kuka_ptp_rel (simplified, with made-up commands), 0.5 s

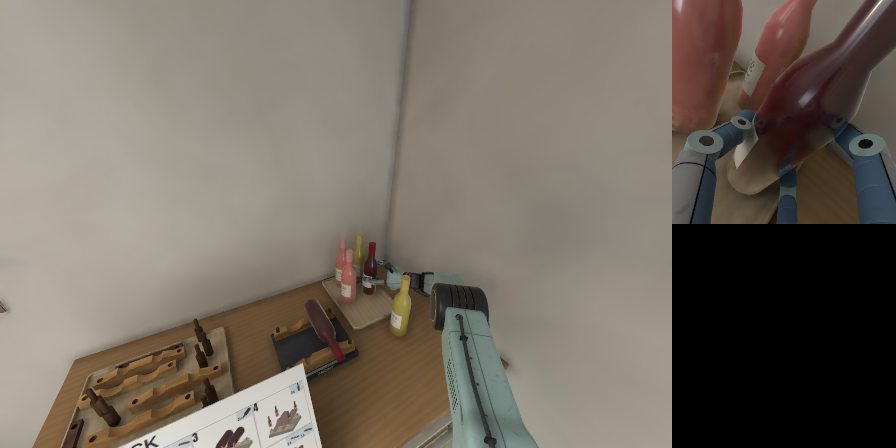R joints 41 75 48 92 61 -32, 720 -346 95, 87 39 -31, 41 -91 0, 67, tips 0 -38 154, 30 25 152, -38 28 153. Torso joints 321. Base. Camera 49 169 743, 80 -41 -44, -45 -89 0

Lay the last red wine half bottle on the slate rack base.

PTP_REL {A1 0.14, A2 -3.98, A3 3.33, A4 -0.88, A5 0.17, A6 0.16}
GRIP(52.5)
SET_index({index_x 1.0, index_y 0.6, index_z -0.1})
